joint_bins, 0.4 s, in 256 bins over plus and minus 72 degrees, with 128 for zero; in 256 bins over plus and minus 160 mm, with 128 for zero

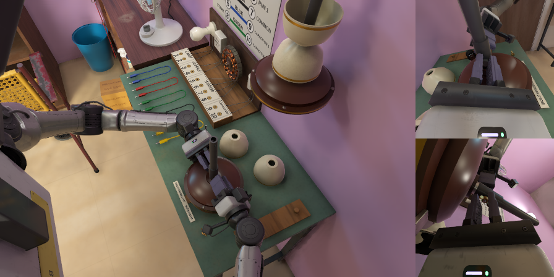R joints 42 24 -68 88 134 -33 137, 481 68 110, 0 100 -8, -68 6 73, 16. L joints 23 36 -38 89 133 -61 64, 481 131 108, 0 -100 -1, -91 0 -41, 12. Torso joints 325. Base. Camera 308 -250 866, 23 52 -83, 90 -43 -2

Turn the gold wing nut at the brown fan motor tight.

126 129 132 129 124 124 117 42 130 130 125 128 131 130 144 0 128 128 128 128
